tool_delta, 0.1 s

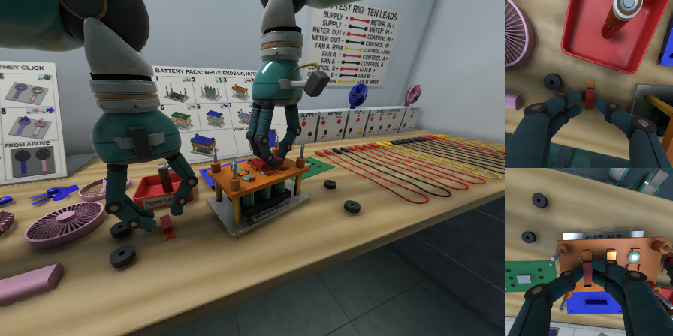R 41 109 291, 0 100 0, -82 0 -57, 10, tips 0 -16 145, 12 11 147, -12 11 147. L -137 167 203, 0 100 0, 83 0 56, 21, tips 0 20 145, 12 -19 147, -12 -18 147. Head -6 25. Camera 202, 0 42 91, 100 0 0

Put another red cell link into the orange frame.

R500500494500500500505t500497500i500504500m500504500 L501500519500500500492t500496500i500506500m500505500
